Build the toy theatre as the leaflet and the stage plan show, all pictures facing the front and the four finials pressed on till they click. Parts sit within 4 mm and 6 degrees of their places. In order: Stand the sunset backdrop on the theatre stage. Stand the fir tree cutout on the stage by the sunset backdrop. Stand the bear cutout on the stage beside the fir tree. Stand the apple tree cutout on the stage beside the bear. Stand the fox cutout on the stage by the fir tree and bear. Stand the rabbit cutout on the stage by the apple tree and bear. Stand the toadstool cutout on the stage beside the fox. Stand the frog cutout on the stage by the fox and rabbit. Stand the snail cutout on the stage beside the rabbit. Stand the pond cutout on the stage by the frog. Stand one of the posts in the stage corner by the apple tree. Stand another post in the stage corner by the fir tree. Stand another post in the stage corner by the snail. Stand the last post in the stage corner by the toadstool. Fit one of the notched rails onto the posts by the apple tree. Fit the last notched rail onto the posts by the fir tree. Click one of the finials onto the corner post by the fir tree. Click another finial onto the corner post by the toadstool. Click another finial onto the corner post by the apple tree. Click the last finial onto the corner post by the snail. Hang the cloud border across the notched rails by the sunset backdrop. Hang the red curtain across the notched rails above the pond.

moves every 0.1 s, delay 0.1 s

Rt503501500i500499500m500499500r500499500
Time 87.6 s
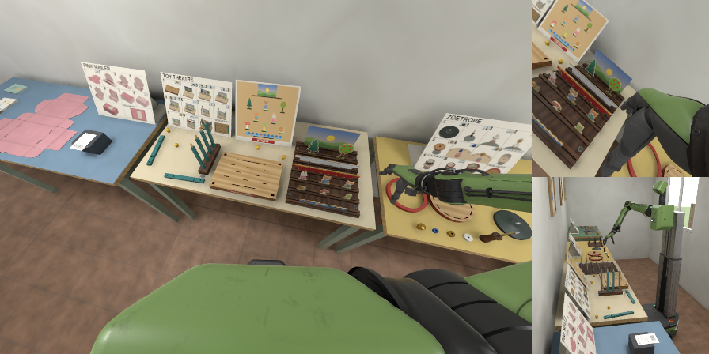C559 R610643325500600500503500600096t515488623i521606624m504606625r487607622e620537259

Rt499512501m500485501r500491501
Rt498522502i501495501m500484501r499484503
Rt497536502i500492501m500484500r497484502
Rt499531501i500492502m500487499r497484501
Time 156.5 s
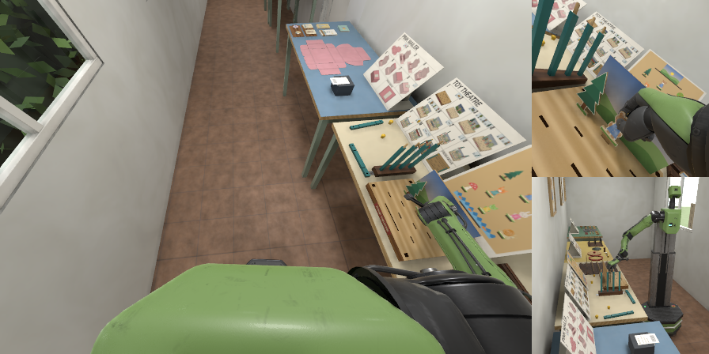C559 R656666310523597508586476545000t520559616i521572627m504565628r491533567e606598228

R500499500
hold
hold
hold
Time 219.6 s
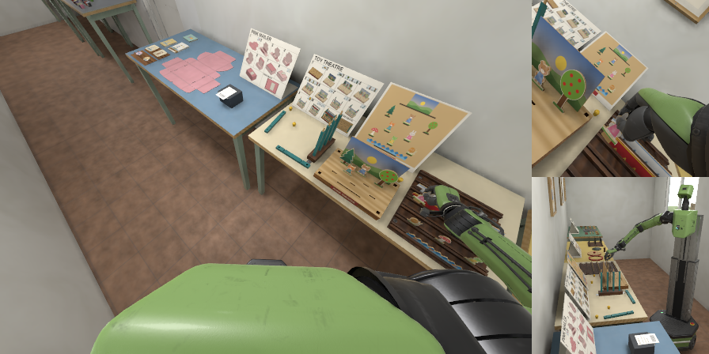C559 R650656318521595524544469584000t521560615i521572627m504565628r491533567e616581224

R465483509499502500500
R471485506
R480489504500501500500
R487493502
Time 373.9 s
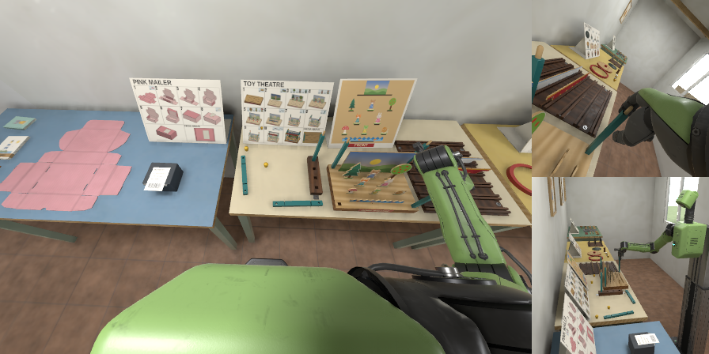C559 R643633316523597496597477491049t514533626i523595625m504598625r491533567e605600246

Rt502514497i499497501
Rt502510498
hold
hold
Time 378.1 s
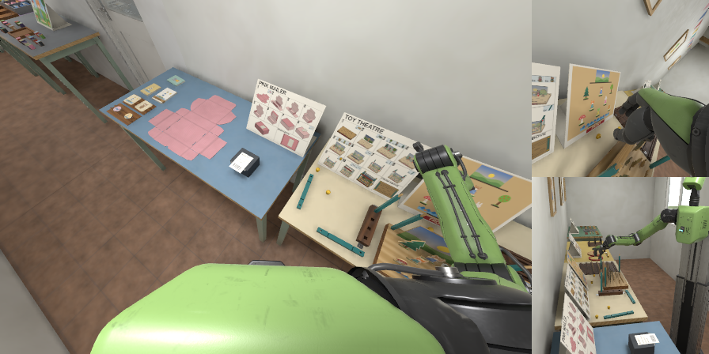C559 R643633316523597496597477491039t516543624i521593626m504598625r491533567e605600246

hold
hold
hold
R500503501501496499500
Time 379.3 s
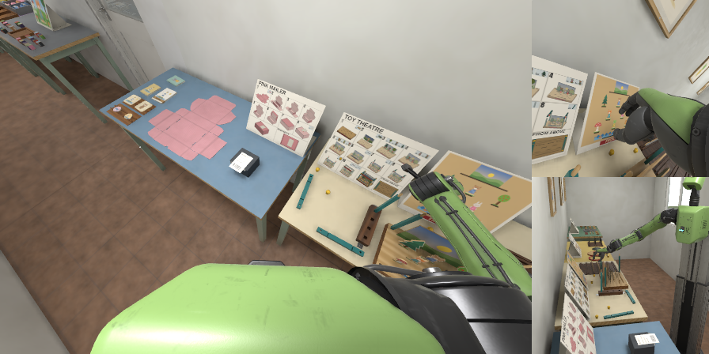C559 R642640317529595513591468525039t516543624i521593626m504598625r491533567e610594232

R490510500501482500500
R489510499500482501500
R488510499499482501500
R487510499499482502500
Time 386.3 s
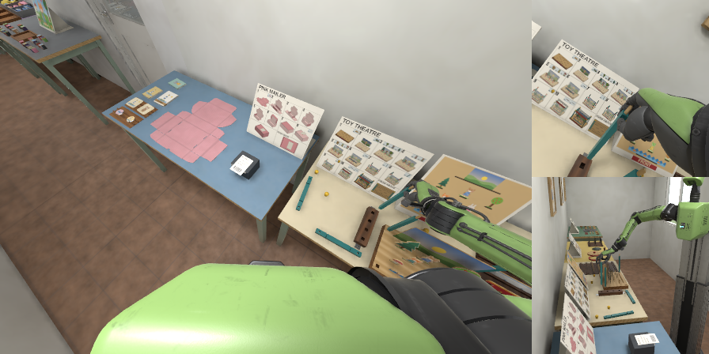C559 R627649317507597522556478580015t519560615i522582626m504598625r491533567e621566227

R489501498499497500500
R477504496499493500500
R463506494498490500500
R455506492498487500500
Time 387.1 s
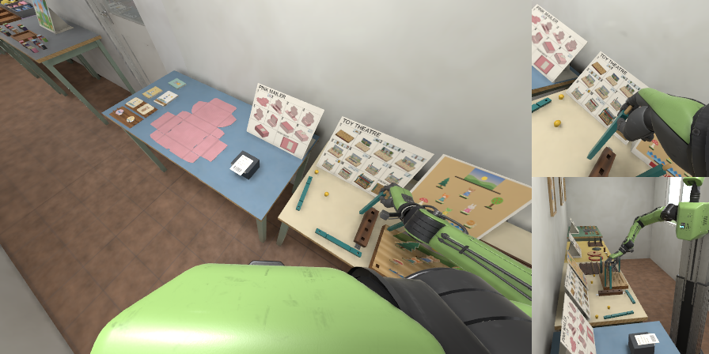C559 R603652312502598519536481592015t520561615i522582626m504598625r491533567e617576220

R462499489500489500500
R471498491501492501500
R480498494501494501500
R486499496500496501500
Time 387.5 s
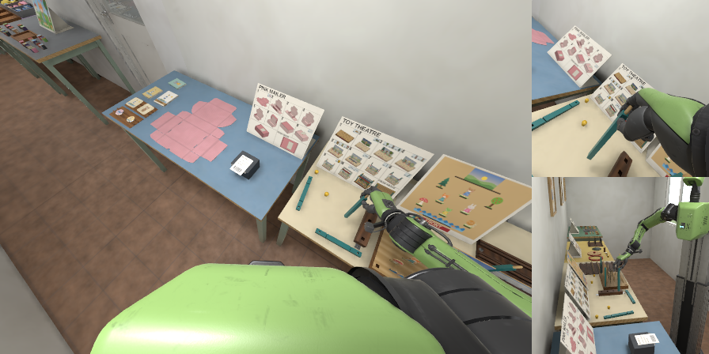C559 R587652308499598520521481596015t520561615i522582626m504598625r491533567e613583214

R492499497500498500500
R495499498500499500500
hold
R498500499
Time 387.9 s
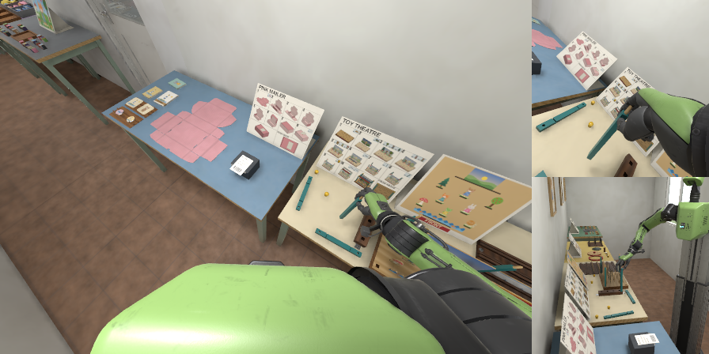C559 R582651307498598520517481597015t520561615i522582626m504598625r491533567e611585212

hold
hold
hold
B500500497
B500500486
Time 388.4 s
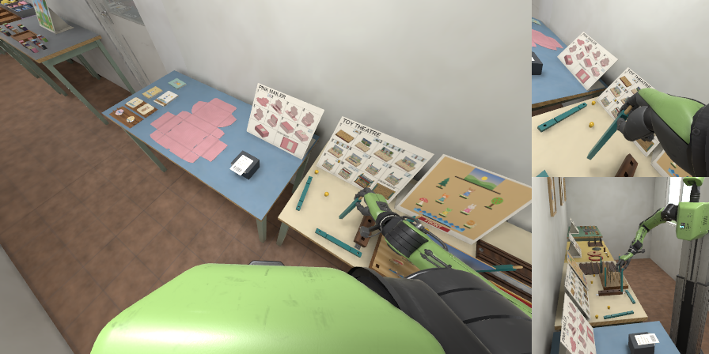C559 R582651307498598520517481597015t520561615i522582626m504598625r491533567e611585211

B500500470
R501500499 B500500454
B500500442
B500500432
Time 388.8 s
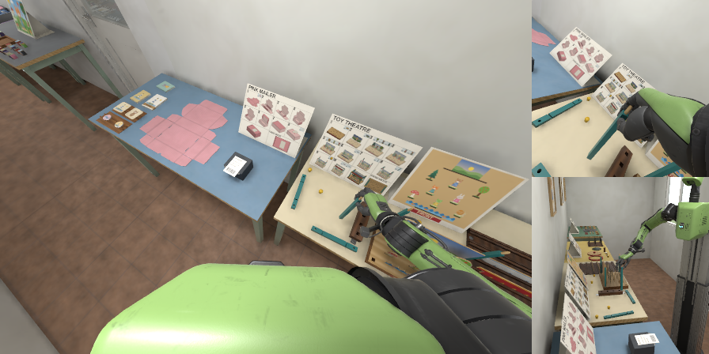C559 R582651307498598520517481597015t520561615i522582626m504598625r491533567e611585211

B500500426
B500500425
B500500427
B500500433
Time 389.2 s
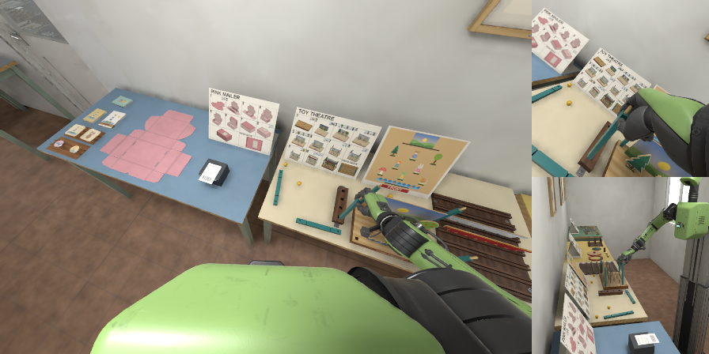C559 R582651307498598520517481597015t520561615i522582626m504598625r491533567e611585212

B500500442
B500500454
B500500469
B500500485
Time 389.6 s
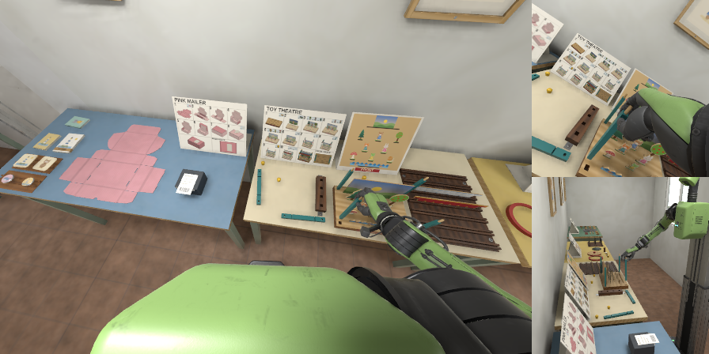C559 R582651307497598520517481597015t520561615i522582626m504598625r491533567e611585212

R499500501
hold
hold
hold
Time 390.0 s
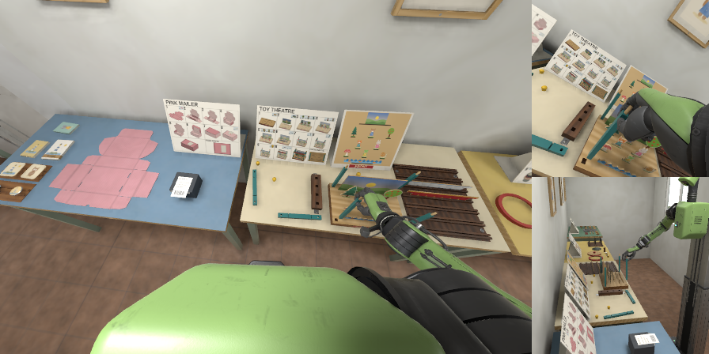C559 R582651307498598520517481597015t520561615i522582626m504598625r491533567e611585211

hold
R499506500501500500500
R499512500
R498514499502500500500
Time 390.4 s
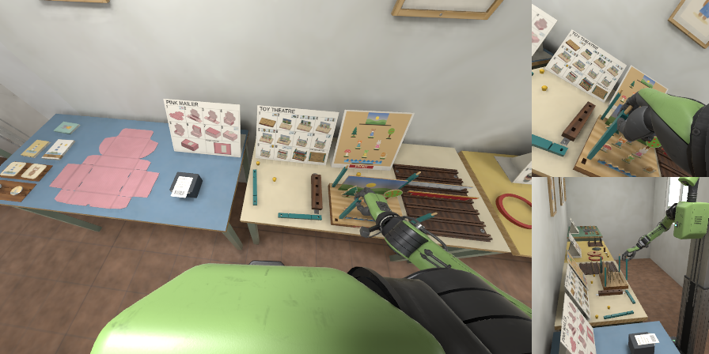C559 R582652307498598520517480597015t520561615i522582626m504598625r491533567e610586211

R498513500
R498511500
R499508500501500500500
R499504500
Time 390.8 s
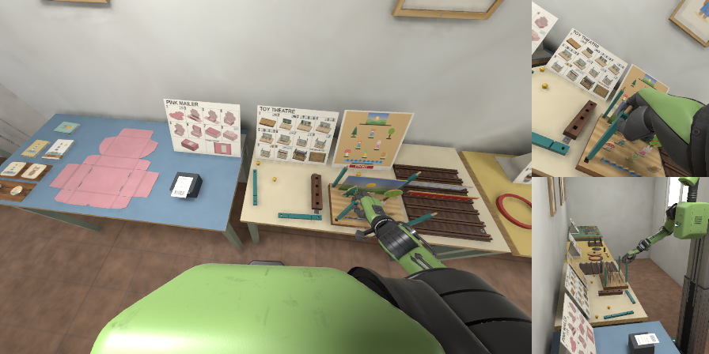C559 R581658307498597522517478596015t520561615i522582626m504598625r491533567e603594207

R500503500
R500502500
hold
R499500500
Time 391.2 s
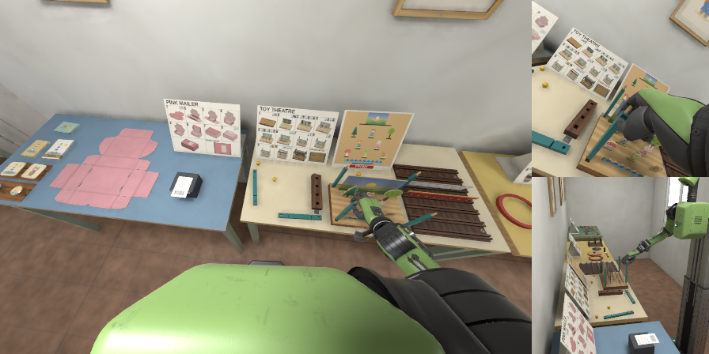C559 R581659307498597523517478596015t520561615i522582626m504598625r491533567e602596206

hold
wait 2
R500502500
R500506500e500506500
R500510500e501510500
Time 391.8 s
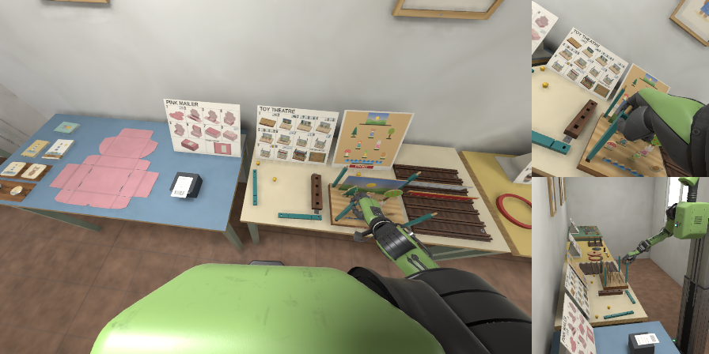C559 R581660307498597523517478596015t520561615i522582626m504598625r491533567e601596206

R499509501e501509500
hold
R500500500
hold
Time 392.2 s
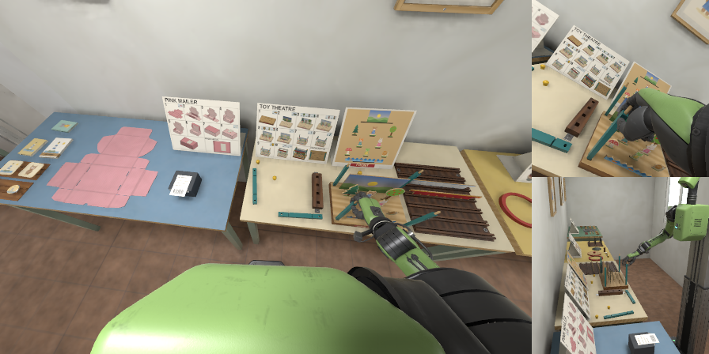C559 R581659307498597523517478596015t520561615i522582626m504598625r491533567e601596206

hold
hold
R501500500
hold
R501499500
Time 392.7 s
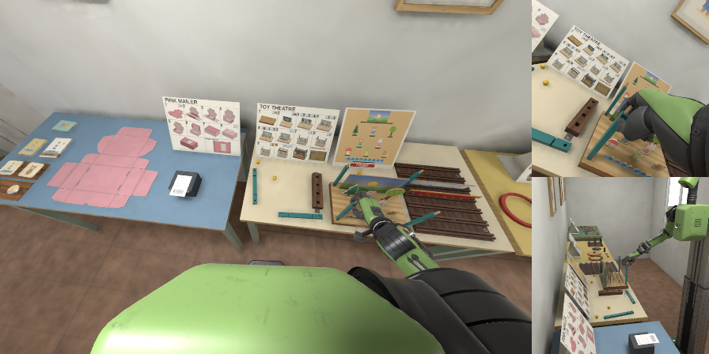C559 R581659307498597523517478596015t520561615i522582626m504598625r491533567e602596206

hold
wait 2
R500500500
R501500501
hold
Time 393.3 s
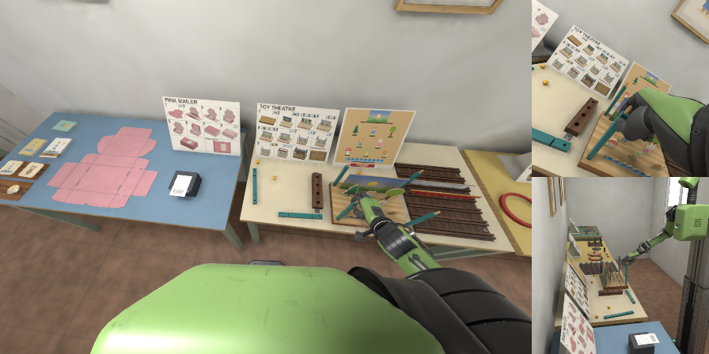C559 R582659307498597523517478596015t520561615i522582626m504598625r491533567e602595206

hold
hold
R499501500
R499503500e500504500
R500505500e500505500
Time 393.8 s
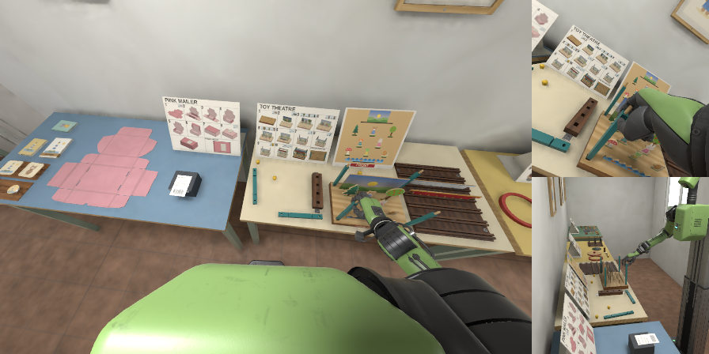C559 R582659307498597523517478596015t520561615i522582626m504598625r491533567e602595206

hold
hold
hold
R499502500
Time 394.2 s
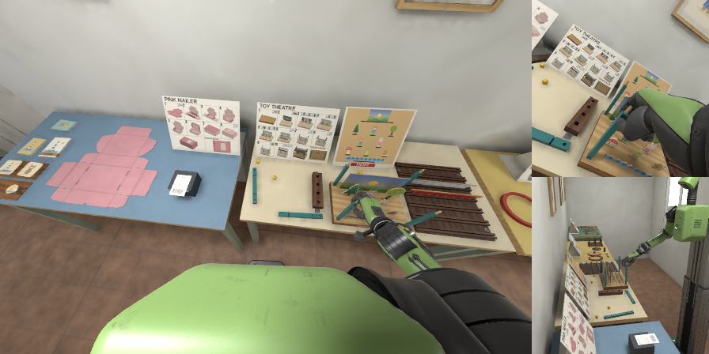C559 R582659307498597523517478596015t520561615i522582626m504598625r491533567e602595206

R499507500e500508500
R500512500e502512501
R500512501e502512501
R500506501
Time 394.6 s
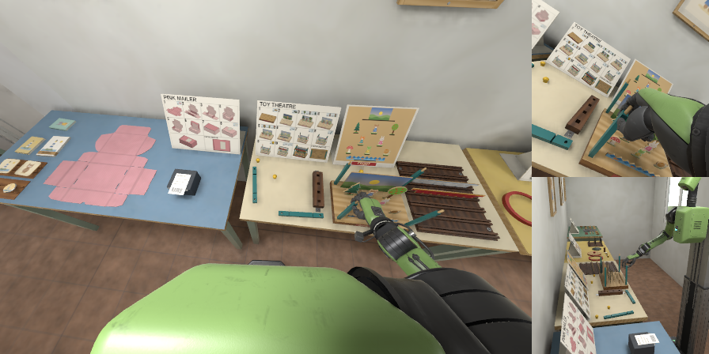C559 R582660307498597523517478596015t520561615i522582626m504598625r491533567e602595206

hold
hold
hold
hold
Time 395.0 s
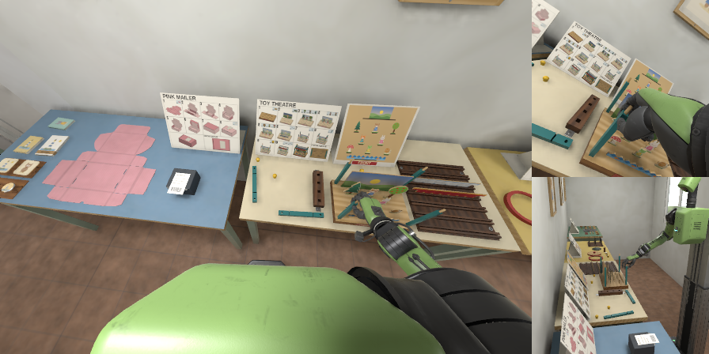C559 R582659307498597523517478596015t520561615i522582625m504598625r491533567e602595206

Rt497486508i500509500
Rt494471511i500513499
Rt494468511i500514499
Rt496475506i500511499
Rt500499500i500502500
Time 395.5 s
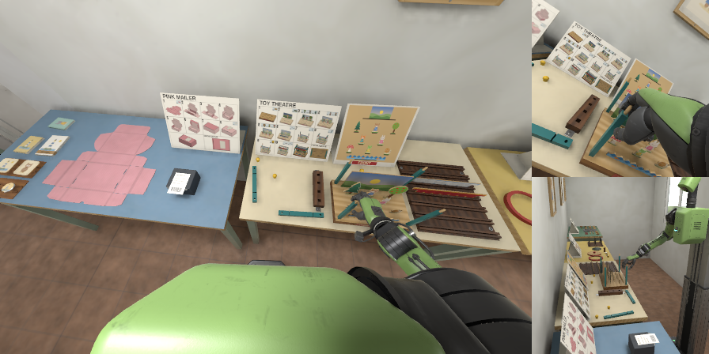C559 R582659307498597523517478596043t515538624i522593625m504598625r491533567e602595206

Rt502510498i500497501
Rt502513497
Rt501509498
hold
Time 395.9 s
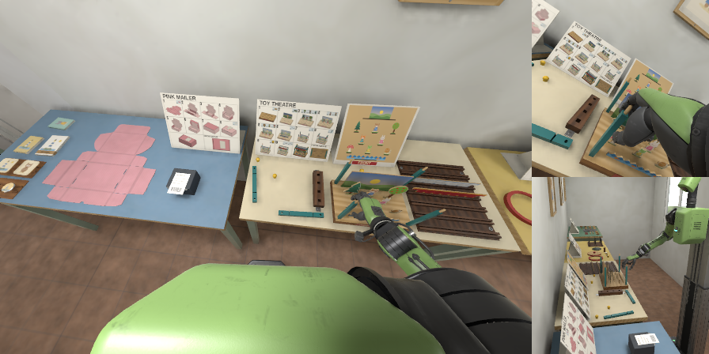C559 R582659307498597523517478596043t515539624i522594625m504598625r491533567e602595206

hold
R500498500
R500491500e501490500
R500482500e501482500
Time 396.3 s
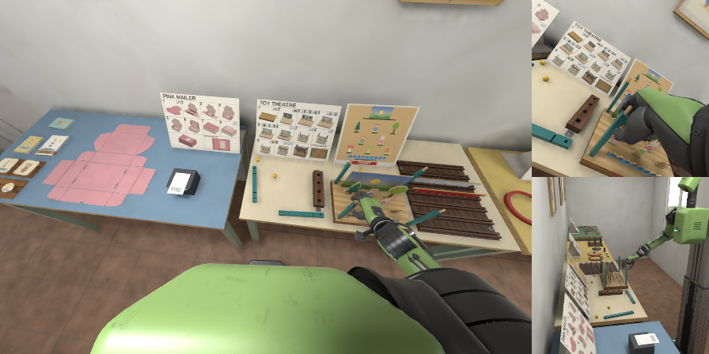C559 R582659307498597523517478596038t515543623i522594626m504598625r491533567e603595206

R499477500e501476500
R499477499e502476501
R500480499e499480499
R500488500e496487498
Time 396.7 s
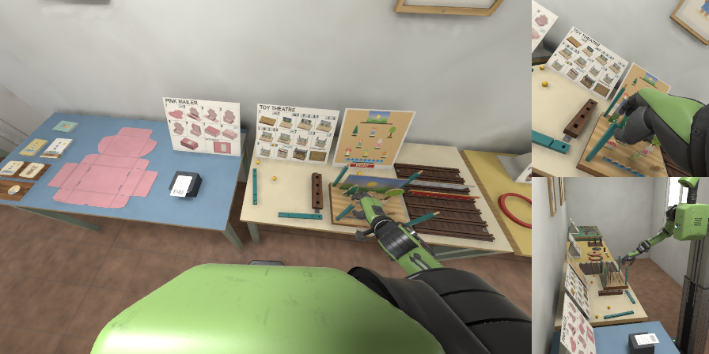C559 R582658307497597523517478596038t515543623i522594626m504598625r491533567e603594207

R500496500e497496498
hold
hold
R491502502502500500500
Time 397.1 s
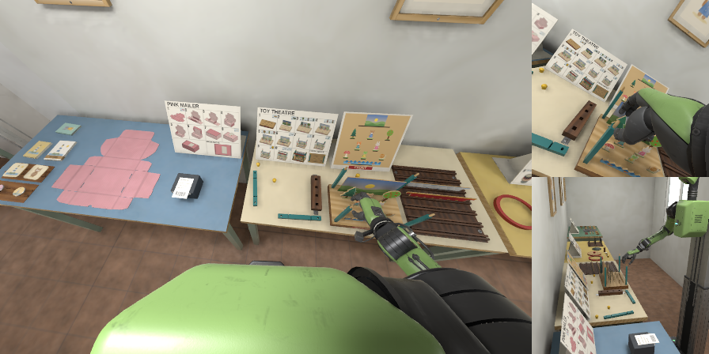C559 R582660307498597523517478596038t515543623i522594626m504598625r491533567e602595206

R482505504503499501500
R472509508505499500500
R468512512505499500500
R470516513504501500500
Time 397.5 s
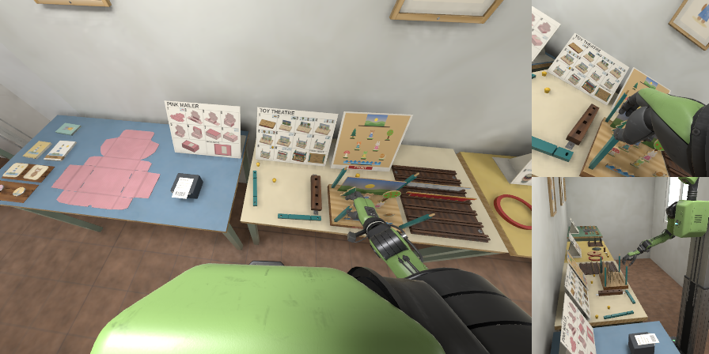C559 R575662308497596527516474595038t515543623i522594626m504598625r491533567e592604204

R477519511501501500500
R485517507499501500500
R491514504
R494509501
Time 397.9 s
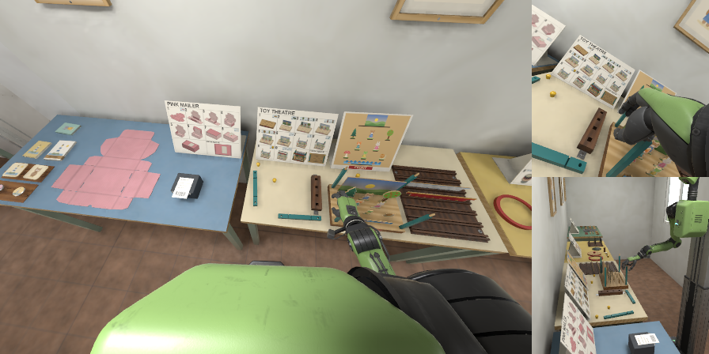C559 R566669313498596529517472594038t515543623i522594626m504598625r491533567e574618204

R496505500499500500500
R497502500
hold
R499501500
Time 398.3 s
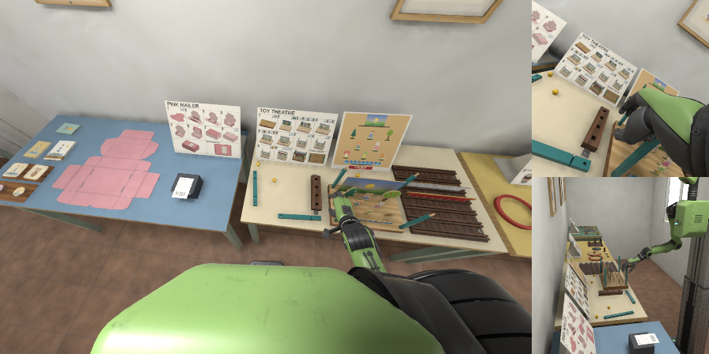C559 R564671314498596528517473595038t515543623i522594626m504598625r491533567e569620205

hold
hold
R500500500
hold
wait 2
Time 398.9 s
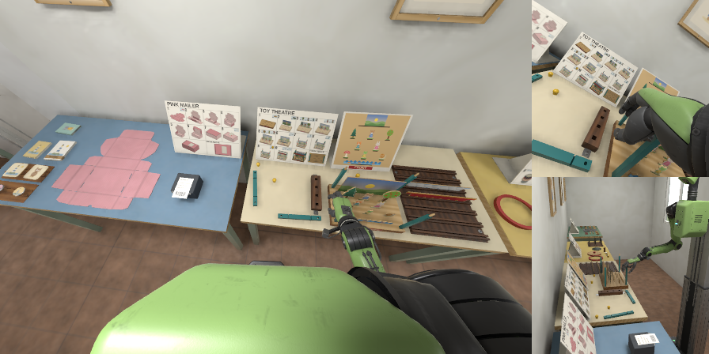C559 R564672314498596528517473595038t515543623i522594626m504598625r491533567e569621205

R501500500
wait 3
Rt500499500
Rt500487503i500504500m500501500
Rt499468504i501508499m501504500r500502500
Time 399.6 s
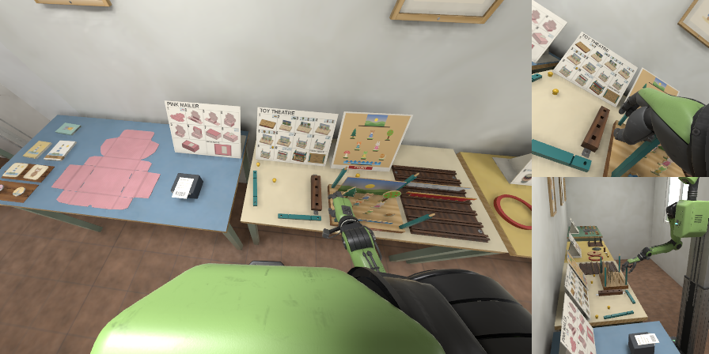C559 R564672314498596528517473595039t515543623i522594626m504598625r491533567e569620205

Rt499453501i502508500m502507500r500505499
Rt500457497i502508499m502507500r499506499
Rr499505499
hold
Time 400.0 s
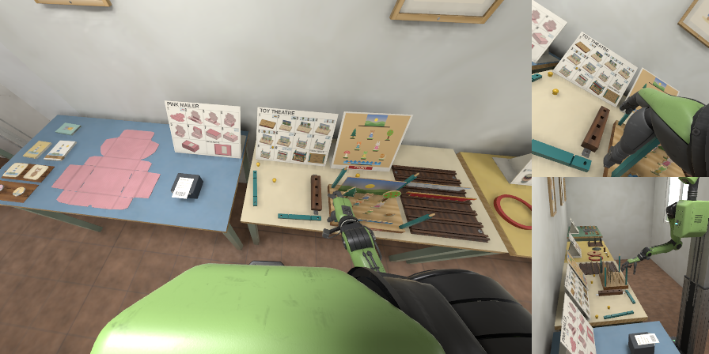C559 R564672314498596528517473595095t515495625i523604625m506606625r490538566e569620205

hold
hold
R493507502499500500500t500512501i500492501m500491500
R485515505497500500500t500516501i500488501m500488500
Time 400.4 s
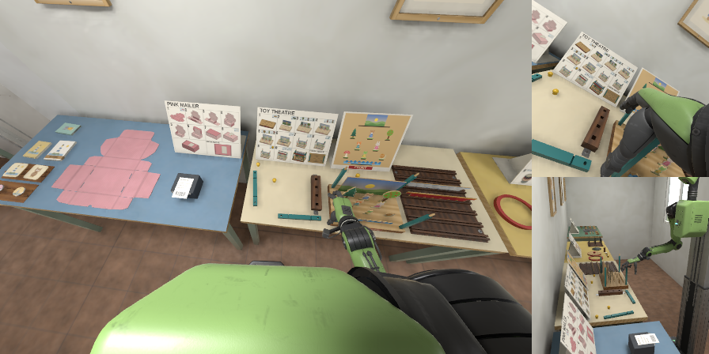C559 R564672314498596528517473595096t515489623i524605624m506606625r490540566e569620205

R476524508495499499500t500515501i500487500m500488500
R469530509493498499500t500512500i500489500m500488500
R465531509492496499500t500513500i500489500m500488500
R465528508492494498500t500513500i500488500m500488500
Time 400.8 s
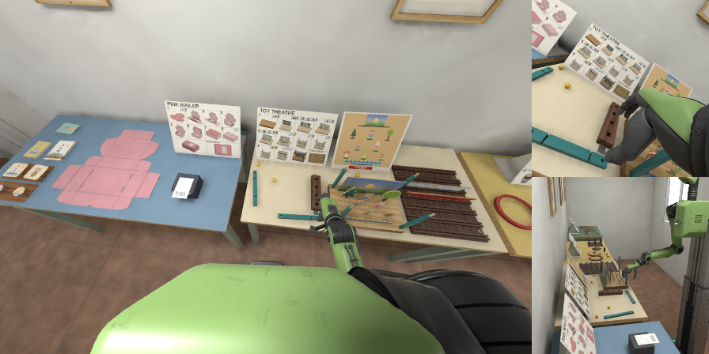C559 R554683317498598520516480597068t515507625i524589625m506590625r490540566e555626210

R470522506493494499500t500512500i500489500m500488500
R476516504495495499500t500510500i500488500m500488500
R484510503497496499500t500499500i500497500m500495500
R489507502498497500500t500504499i500497499m500498499r500500499
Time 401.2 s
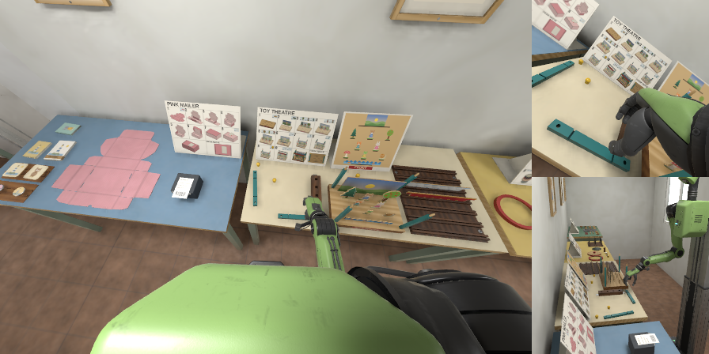C559 R542691319499599512507489599039t515521625i524574626m506575625r490540566e542630218

R493504501t500501500i500496500m500497500r500501500
R495502500499499500500t500504500i500497500m500497500
R497501500t501510498i500494499m500494499r500501498
Rt500501500i500499500m501500500r500500501
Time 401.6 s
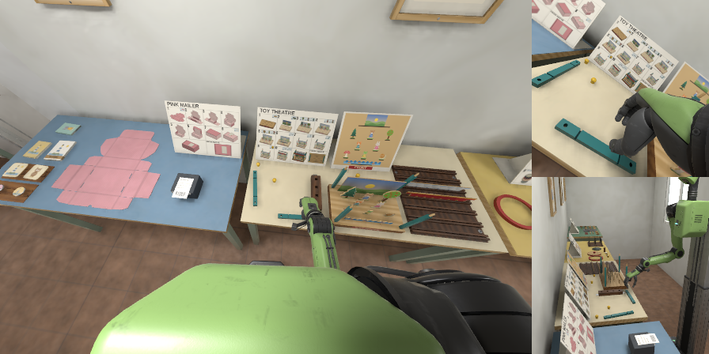C559 R540693319499600510505490599034t515523624i524571625m506572625r490541566e539630219

Rt500507498i500496499m500497499r500500499
Rt499496501i500501501m500500501r500499502
Rt500503500i500499500m500498500r500499500
Rt500496501i500502501m500500501r500500501
R499501500
R499506500e500505500
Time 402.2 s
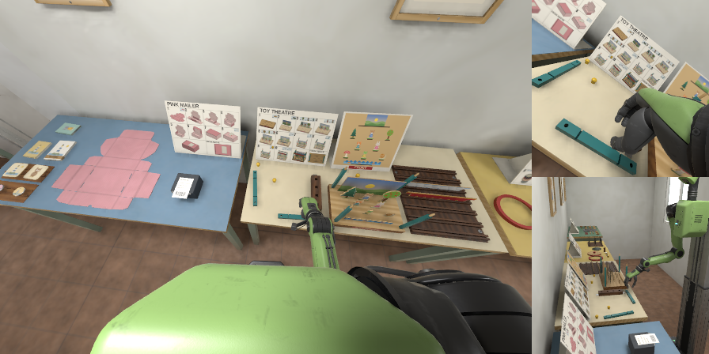C559 R540693319499600510505490599027t515527624i524569625m506569625r490540566e539631220

R500513500e500513500
R500520500t500499500e500520500
R500523500e500522501
R500522500e500522500
